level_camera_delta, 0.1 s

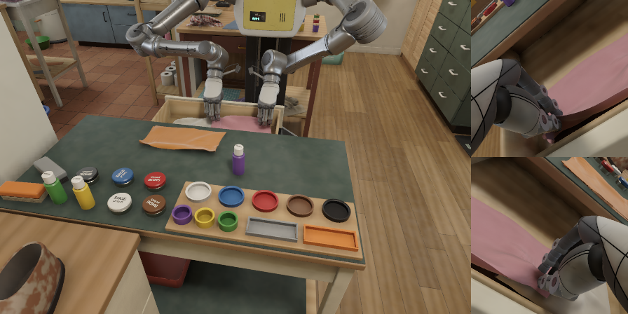R -74 639 1051, 0 100 0, -18 0 -98, 1, tips 17 42 134, 25 59 135, 7 60 136, -11 53 131. L 110 644 1023, 0 100 -1, 19 1 98, 0, tips 17 -43 136, 26 -56 136, 6 -56 136, -11 -52 132. Base. Camera 1376, 0 63 78, 100 0 0

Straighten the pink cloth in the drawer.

R500509502500500500499t501512496i499494498m500494498r500501500 L500512502500500500500t502484494i498509497m500505497r500500500 B500500500
